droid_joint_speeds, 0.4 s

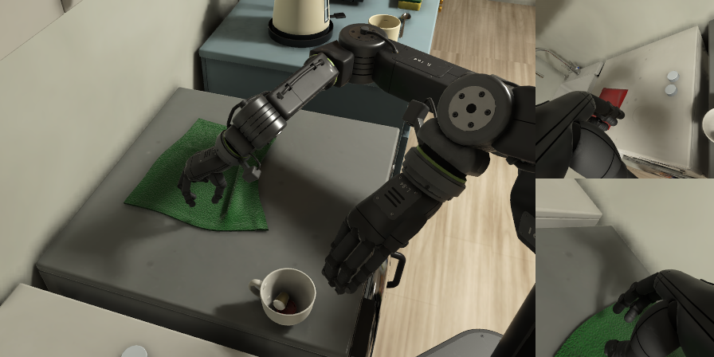R joints 94 76 -93 103 56 -69 63, 546 -436 909, 5 -3 -100, 87 -48 6, 28, tips 12 19 104, 22 59 106, 4 60 106, -8 33 54, -18 33 48. L joints 147 5 -114 93 -69 68 -101, 470 -66 1119, 0 0 -100, -100 0 0, 81, tips 13 10 103, 18 -89 104, 3 -90 105, -11 -90 102, -24 -88 86. Torso joints 615. Camera 733 207 1586, -32 -65 -69, -89 45 0

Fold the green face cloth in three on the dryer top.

[-0.05, 0.41, 0.07, 0.75, -0.03, -0.04, 0.03, 0.63, 0.003, 0.001, 0.000, -0.005, 0.000, -0.001, 0.000, 0.000, 0.000, 0.000, 0.000, 0.002, -0.002, 0.000, 0.003, -0.01, 0.00, 0.00, -0.01, 0.00, 0.00, 0.00, 0.00, 0.000, 0.000, 0.000, 0.000, 0.000, 0.000, 0.000, 0.000, 0.000, 0.000, 0.000, 0.000, 0.000, 0.000, 0.000, 0.000]
